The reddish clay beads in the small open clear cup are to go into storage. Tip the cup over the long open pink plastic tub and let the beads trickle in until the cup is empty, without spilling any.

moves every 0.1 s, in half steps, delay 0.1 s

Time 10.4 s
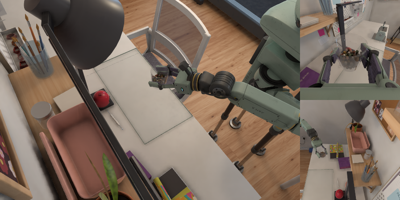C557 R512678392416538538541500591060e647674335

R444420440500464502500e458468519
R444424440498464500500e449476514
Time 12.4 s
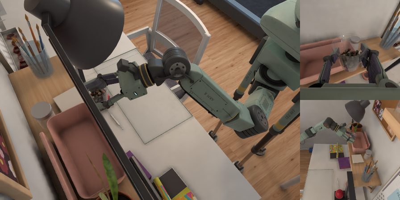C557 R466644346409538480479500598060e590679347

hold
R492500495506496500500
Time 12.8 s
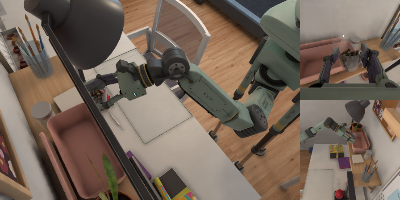C557 R464644345410538480476496597060e588679349

R463502479529488512500
R461502479531486514500
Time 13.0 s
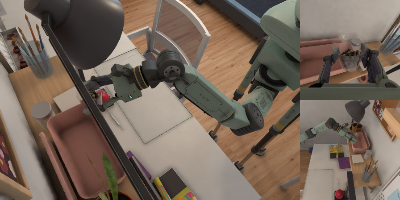C557 R462644343409537480474487596060e587679350

R463502479533486515500
R467502481533486515500
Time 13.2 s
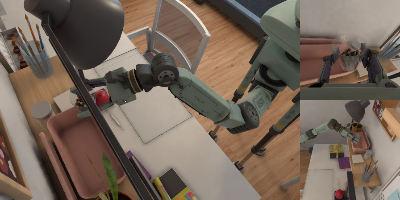C557 R457644341409535480470475592060e584680351

R469504482533486515500
R473504484533488517500
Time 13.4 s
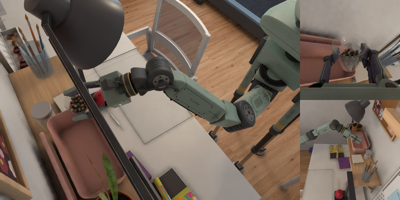C557 R454645339408533479467462586060e581681353

R475504486533488517500
R481504487535488515500
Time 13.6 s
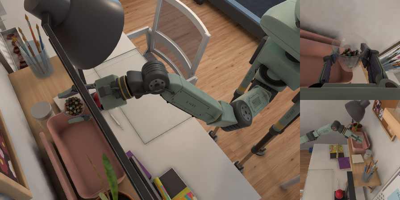C557 R450645336407530479466446577060e579683355

R483504491535488513500
R489504491535488511500
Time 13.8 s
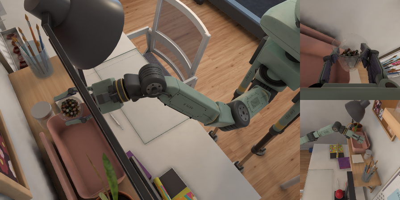C557 R448646335406528479465435568060e577683355

R490504493535490509500
R494502494535490509500
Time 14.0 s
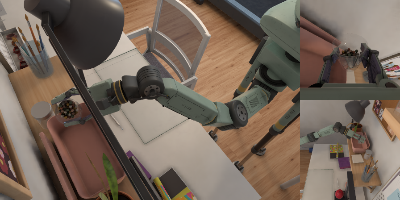C557 R448646335406528478465428560060e577684356

R496502496535490509500
R500500496536488507500
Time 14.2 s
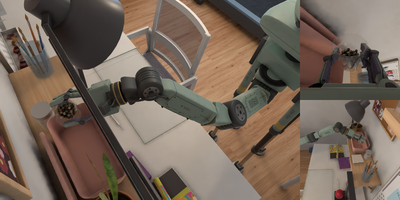C557 R447646334406527479466418545060e576684357

R500500496536488507500
R500498496535490509500
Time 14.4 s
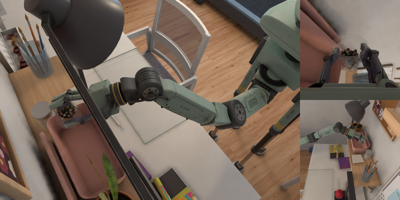C557 R447646334407528478466412532060e576684357

R500498496531490508500
R500498494528492506500
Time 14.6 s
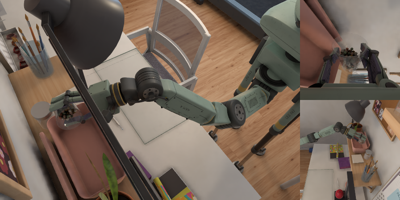C557 R447646333406528479467408523060e575684357

R502498496524494506500
R502500496522494506500
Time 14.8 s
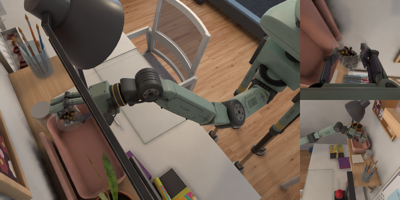C557 R447646333406528479469405511060e575684357

R500500496520494506500
R500500496518494503500
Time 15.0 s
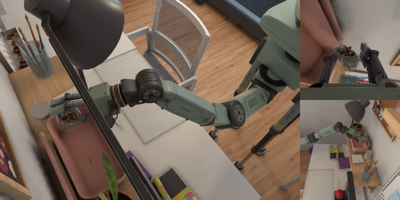C557 R447646332406528479471404503060e575685357

R502500496516494503500
R502498496514496503500
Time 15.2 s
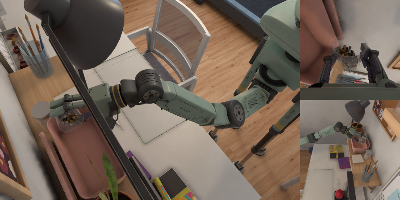C557 R447646332406528478472404496060e575685357

R500498496514496503500
R500498498514496503500
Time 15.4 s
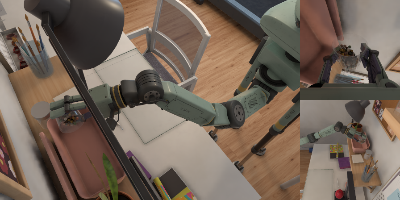C557 R447646331406528479473404493060e575685357

R502500498512496503500
R502500496512496503500
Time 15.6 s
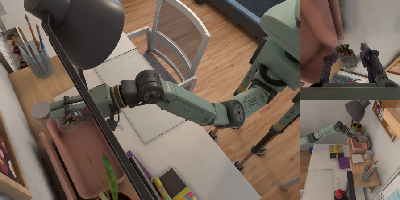C557 R448646331406528478474404486060e575685357

R502500496514496503500
R500500496514496503500
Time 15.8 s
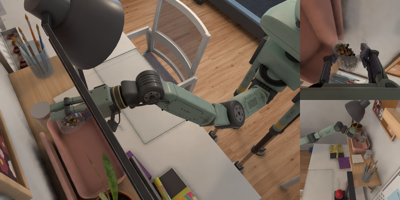C557 R448646331407528478475405483060e575685357

R500500496514496503500
R502500496514496503500
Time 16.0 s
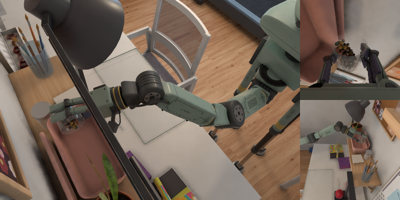C557 R448646330407528478477406476060e575685357

R502498496514496503500
R502498496514496503500
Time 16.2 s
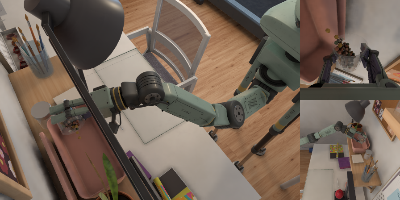C557 R448646330407528478478406472060e575685357

R502500498514496503500
R502500496512496503500
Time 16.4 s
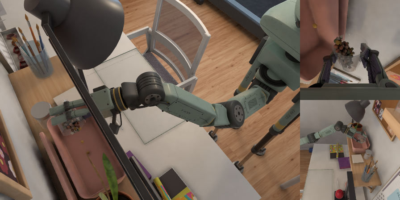C557 R448646329407528478480408466060e575685357

R502500496512496503500
R502500496514496503500
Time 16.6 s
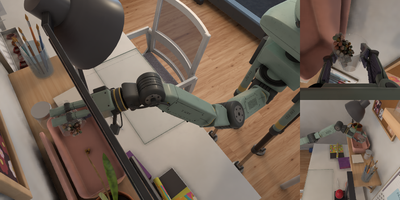C557 R448646329407528478481409463060e575685357

R502500496514496503500
R500500494514496503500
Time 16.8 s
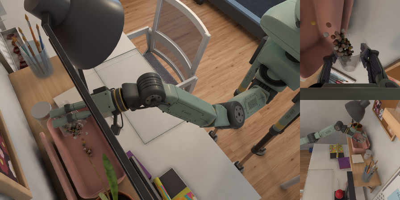C557 R449646329407528478483412456060e575685357

R500500496514496503500
R502500498514496505500
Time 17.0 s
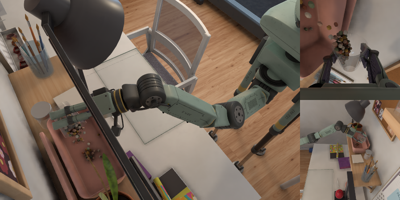C557 R449647328407528479484413453060e575685357

R502502496512496503500
R502502494512496503500
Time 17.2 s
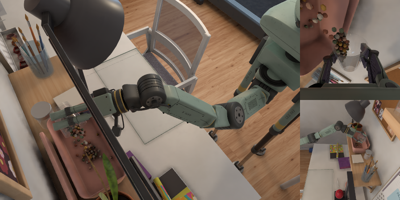C557 R449647328406528478487415448060e575686356

R502500496514496503500
R502500496514496503500
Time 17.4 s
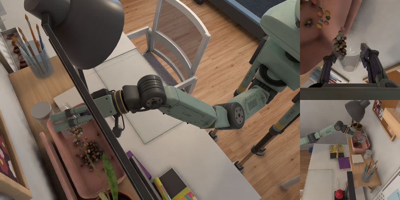C557 R449647327406528478489418443060e575686356

R502502494514496503500
R502502496510496503500
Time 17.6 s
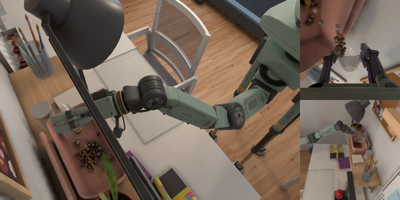C557 R449647327406528479490421439060e575686356

R502500496508498503500
hold
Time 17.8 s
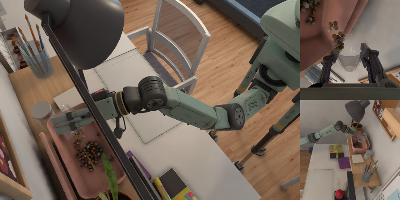C557 R450647327406528478492423437060e575687356

hold
hold
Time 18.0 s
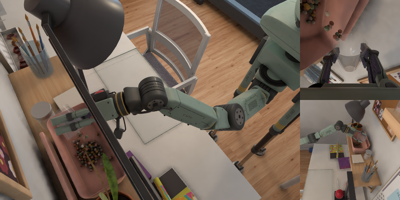C557 R450647326406528479492423436060e576687356

hold
hold
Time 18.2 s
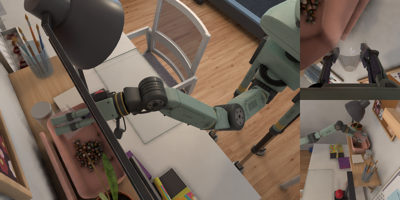C557 R450647326406528479492423436060e576687356

hold
hold
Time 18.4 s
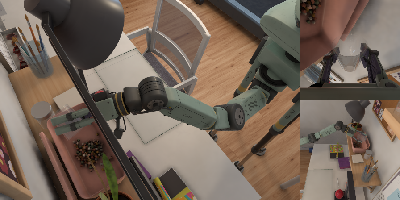C557 R450647326406528479492423436060e576687356

hold
hold
